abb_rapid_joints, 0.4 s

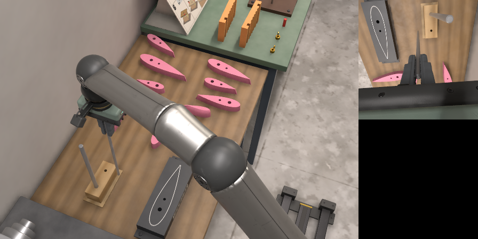R joints 14 42 -9 59 7 80 68, 649 -200 1069, 1 2 -100, 100 0 1, 7. Torso joints 507. Base. Camera 221 300 1985, 24 -53 -81, -92 -38 -2
MoveAbsJ [14.2,41.6,-8.7,58.6,7.0,80.3,67.8], vmax, fine, tool0;
g_MoveTo 6.9;
Set_torso [507.0];
Set_base [0.0,0.0,0.0];

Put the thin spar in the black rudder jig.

MoveAbsJ [13.6,29.0,-9.3,80.1,5.2,71.5,66.3], vmax, fine, tool0;
g_MoveTo 0.0;
